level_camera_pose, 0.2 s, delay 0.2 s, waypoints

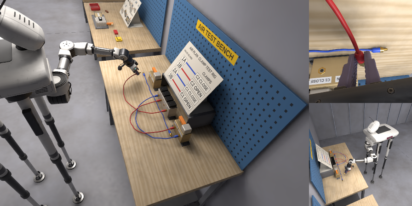R -37 936 1214, 42 86 27, -54 0 84, 14. Base. Camera 1880, 8 72 69, 99 -11 0
R491734554542586527446500584014 B500500500

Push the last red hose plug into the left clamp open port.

R498738550548586517467500594000
